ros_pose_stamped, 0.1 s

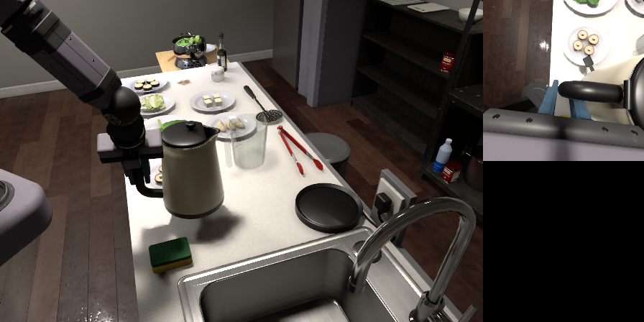R 341 -135 160, 28 30 -91, 63 -77 -6, 24. Camera -159 -691 714, 71 39 -59, 46 -89 -3
pose: {position: {x: 0.3410, y: -0.1352, z: 0.1603}, orientation: {x: -0.924, y: -0.321, z: -0.183, w: 0.096}}
gripper: {position: 0.0236}

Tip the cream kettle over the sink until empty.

pose: {position: {x: 0.3416, y: -0.1361, z: 0.1642}, orientation: {x: -0.922, y: -0.326, z: -0.192, w: 0.077}}
gripper: {position: 0.0003}
